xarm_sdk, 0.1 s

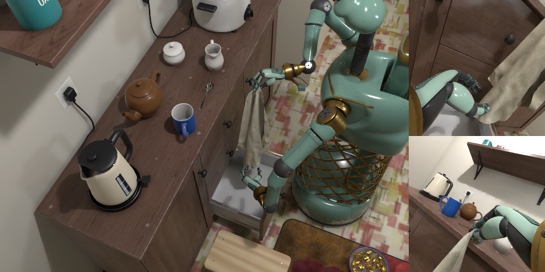R 366 143 862, 49 51 -71, 74 18 64, 0, tips 12 34 106, 17 41 105, 2 39 106. L 324 277 507, 20 -93 -30, -98 -20 0, 35, tips 13 -16 104, 18 -63 105, 3 -63 105. Camera 16 1059 2068, 30 -46 -84, -90 -42 -10
right.set_servo_cartesian([365.7, 143.4, 861.6, 137.7, -16.7, 118.7])
right.set_gripper_position(0)
right.move_thumb(11.5, 33.8, 105.9)
right.move_index(17.3, 40.7, 105.0)
right.move_middle(2.5, 39.2, 106.4)
left.set_servo_cartesian([323.8, 277.3, 506.9, -179.9, -72.4, -78.3])
left.set_gripper_position(369)
left.move_thumb(12.9, -15.8, 104.1)
left.move_index(17.8, -63.3, 105.3)
left.move_middle(3.4, -63.4, 105.2)

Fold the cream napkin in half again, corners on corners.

right.set_servo_cartesian([365.7, 143.4, 861.7, 137.7, -16.7, 118.7])
right.move_thumb(13.8, 48.9, 101.2)
right.move_index(16.5, 31.6, 101.4)
right.move_middle(3.6, 34.0, 103.6)
left.set_servo_cartesian([323.7, 277.1, 507.1, -179.9, -72.4, -78.4])
left.set_gripper_position(372)
left.move_thumb(13.0, -15.5, 104.1)
left.move_index(17.8, -62.8, 105.1)
left.move_middle(3.4, -63.9, 105.0)
